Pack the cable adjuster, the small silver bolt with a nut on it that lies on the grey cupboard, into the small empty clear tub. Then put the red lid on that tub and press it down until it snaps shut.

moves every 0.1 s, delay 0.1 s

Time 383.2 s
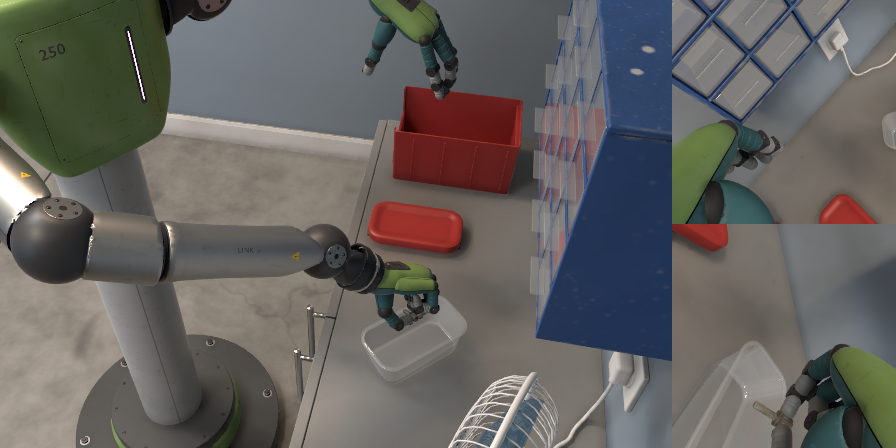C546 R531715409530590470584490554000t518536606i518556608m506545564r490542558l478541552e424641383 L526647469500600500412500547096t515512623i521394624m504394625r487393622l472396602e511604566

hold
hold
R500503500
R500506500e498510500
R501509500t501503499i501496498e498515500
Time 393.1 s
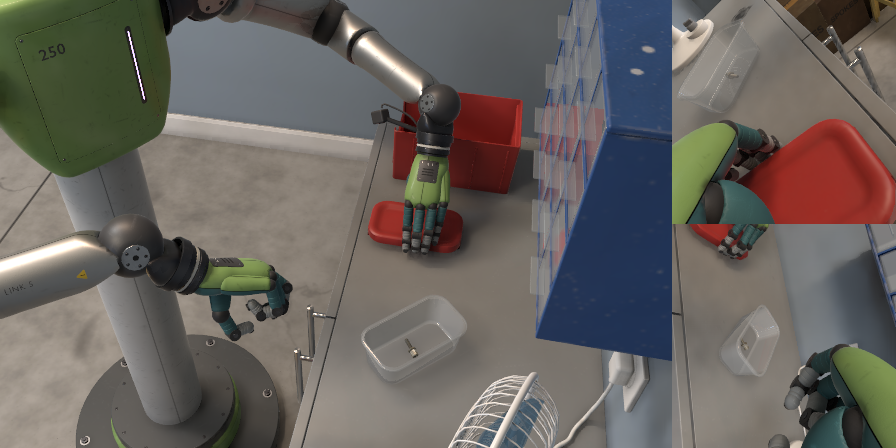C546 R476690389530590470584490554012t517528607i518566608m506544574r490540566l479539559e365647356 L536732477500600500521500598096t515510624i521396625m504398625r487396621l473405607e497681568

L500500500t500492503i500498501m500502501
Lt500482504i500502502m500504501
L500496500t500474505i500510503m500506501
L500493500t500476504
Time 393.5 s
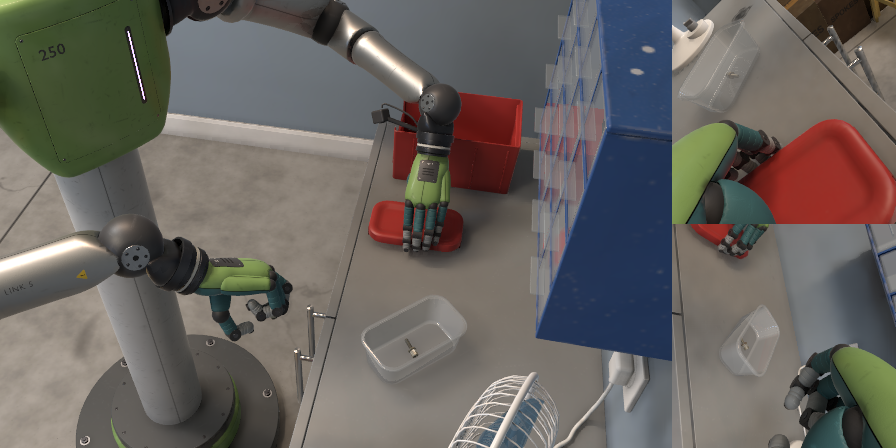C546 R476690389530590470584490554012t517528607i518566608m506544574r490540566l479539559e365647356 L536732477500600500521500598096t515511623i521396625m504399625r487400621l472403606e497681568

L500491500t499476504i500513503m500509500r500504501l500501501
L499490500m500510500
L499489499t500484502r500504501
L500487498t501491500i500505500m500505500
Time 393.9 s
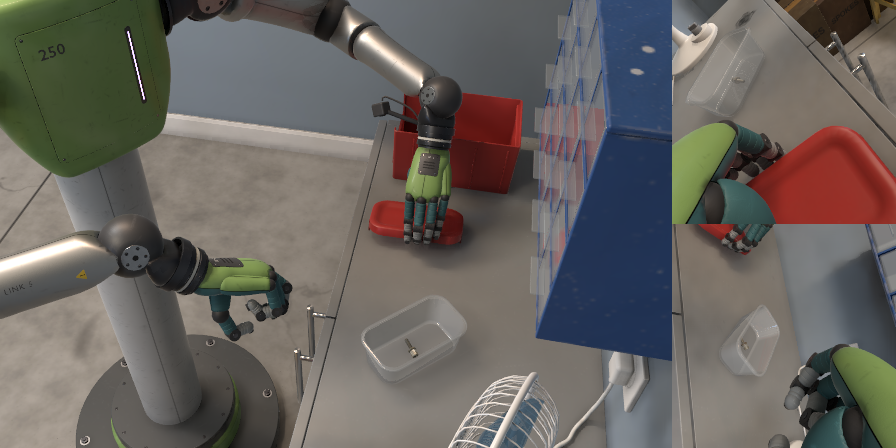C546 R476690389530590470584490554012t517528607i518566608m506544574r490540566l479539559e365647356 L536728477500600500521500598069t515490627i521407628m504407625r487403622l472404606e498679569

L500484496t501494499i500504500m500504500
L500483495500499500500t500520497i500491498m500496500r500500499l500499500
L500483493500498500500t499518497i500493498r500500499l500501500
L499487494
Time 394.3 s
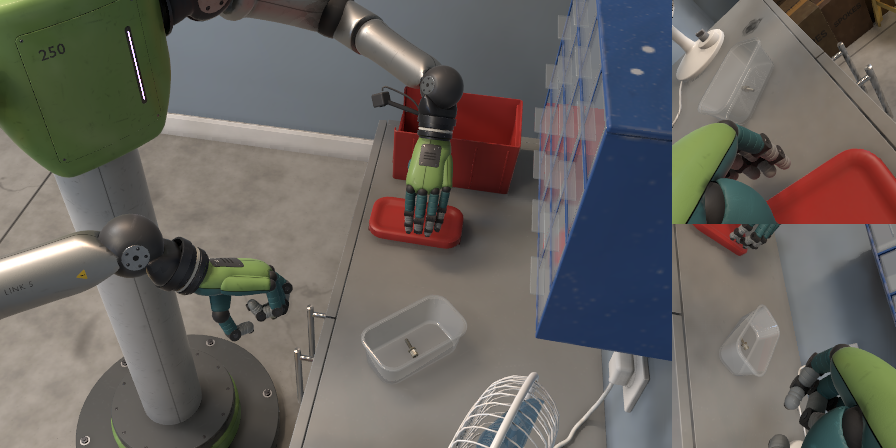C546 R476690389530590470584490554012t517528607i518566608m506544574r490540566l479539559e365647356 L536721475500600500521500598061t515486627i521410627m504411626r487405622l472403606e500677569

L499495497
Lt500497500m500501500
Lt500501500i500501500m501500500
L500500501t500507500i500495500m500494500r500495500l499493497
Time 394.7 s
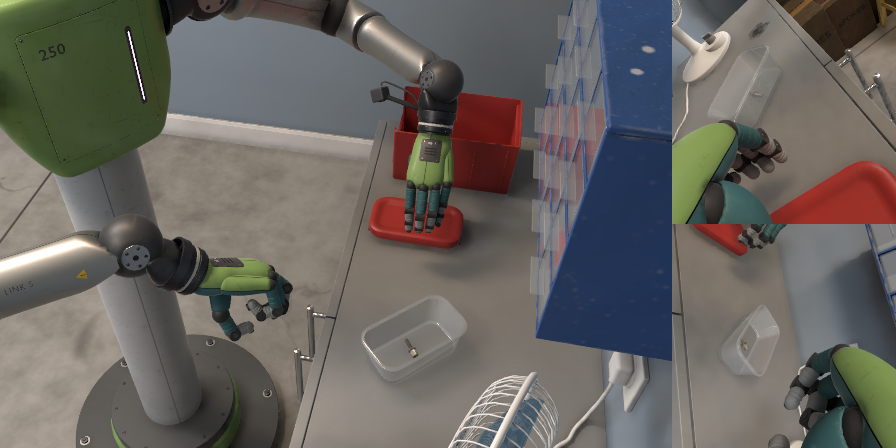C546 R476690389530590470584490554012t517528607i518566608m506544574r490540566l479539559e365647356 L536718474500600500520500598078t515499625i521405626m504406625r487405621l473408608e501676568

L500501502t500513499i500490499m500488500r500492500l500491496
L501502504499501500500t500516496i500485496m500484497r500484498l499485492
L501504505t500512495i500489495m500488496r500487497
L501505506498500501500m500493497
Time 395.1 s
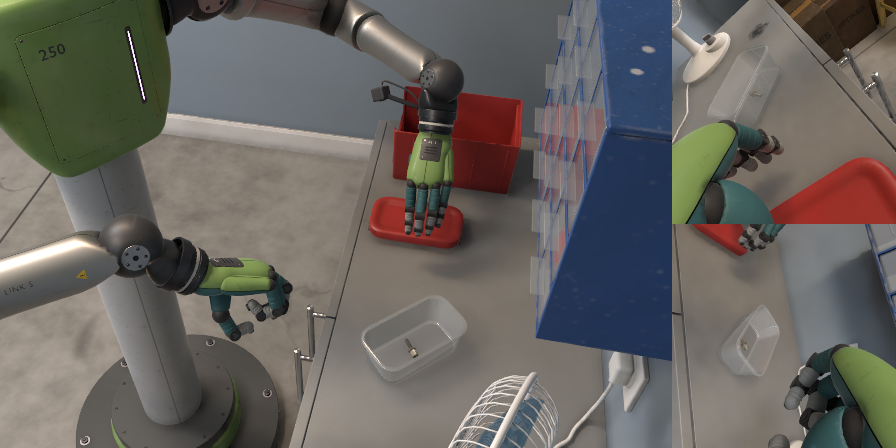C546 R476690389530590470584490554012t517528607i518566608m506544574r490540566l479539559e365647356 L536718475500600499520501598096t515514622i521393623m504392624r487392621l473397603e500676569

L501505506498500501500l500496497
L501507507498501500500t501502500l500496497
L501509506498501500500t501501500
L500510506t501500500
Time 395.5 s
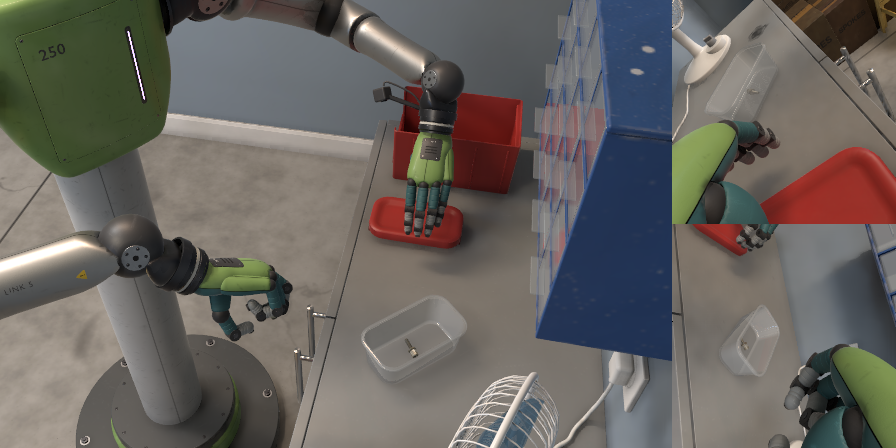C546 R476690389530590470584490554012t517528607i518566608m506544574r490540566l479539559e365647356 L537721477499600496521504598096t515519620i521388621m504388622r487387619l473394601e498677571

L501511505499501500500t500499499l499496497
L501511503499501500500
L500510502
L500510501
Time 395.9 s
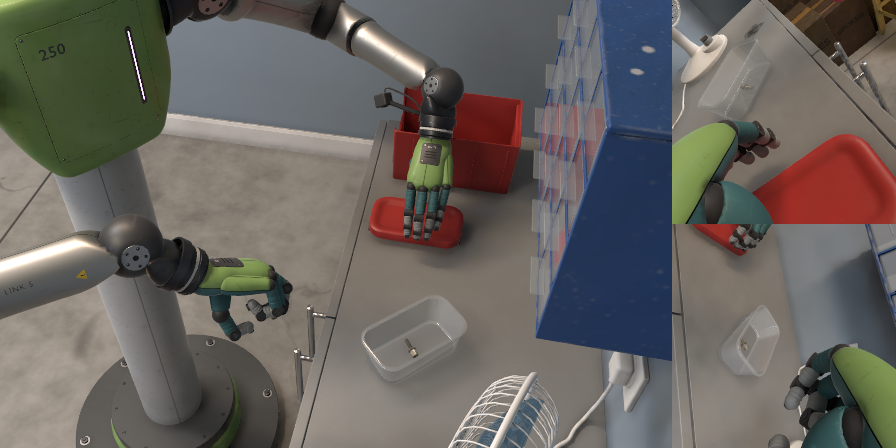C546 R476690389530590470584490554012t517528607i518566608m506544574r490540566l479539559e365647356 L537726479499600494522506597096t516518620i521388621m504388622r487387619l473393600e495679571

L500510500l499496497
L500509500
L500508500499500500500
L500507500
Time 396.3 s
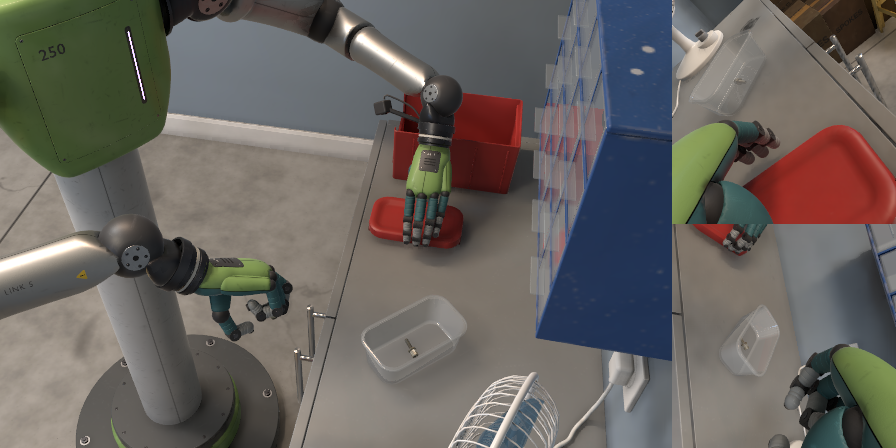C546 R476690389530590470584490554012t517528607i518566608m506544574r490540566l479539559e365647356 L537730479499600494522506597096t516518619i521388621m504388622r487387619l473391599e494681571

L500506501
L500504500
L500502500
hold
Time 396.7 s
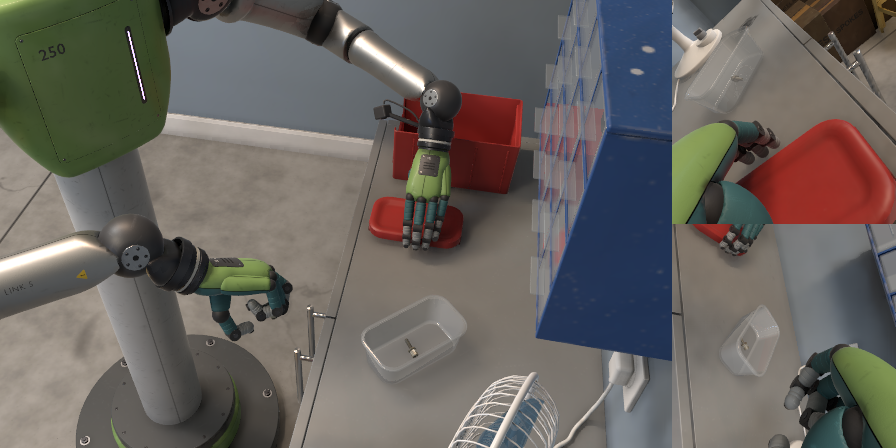C546 R476690389530590470584490554012t517528607i518566608m506544574r490540566l479539559e365647356 L537732479499600494522507597096t516518619i521388621m504388622r487387619l473391599e493682570

hold
Lt500500501i500501501m500502502r500503501l499506504
Lt500495504i500507504m500508503r500508503l500510506
Lt499490505i500511505m500513503r500512503l500512507
Lt500488504i500513504m500512502r500510502l500504502
